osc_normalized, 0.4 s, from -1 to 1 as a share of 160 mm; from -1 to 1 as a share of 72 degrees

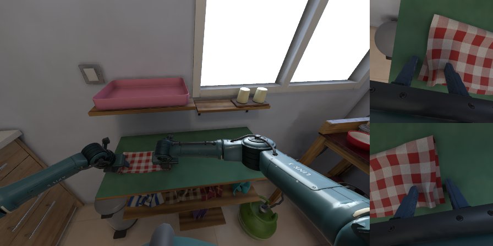R 530 21 16, 42 2 -91, -7 -100 -5, 52. L 544 244 16, 42 -7 -90, -6 -100 5, 52. Base. Head -8 35. Camera 114 -13 547, 81 -11 -57, -14 -99 0

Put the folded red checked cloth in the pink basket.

[0.005, 0.039, -0.001, 0.000, 0.000, 0.000, 0.05, 0.000, -0.038, 0.005, 0.000, 0.000, 0.000, 0.06, 0.000, 0.000, 0.000, 0.000, 0.000]
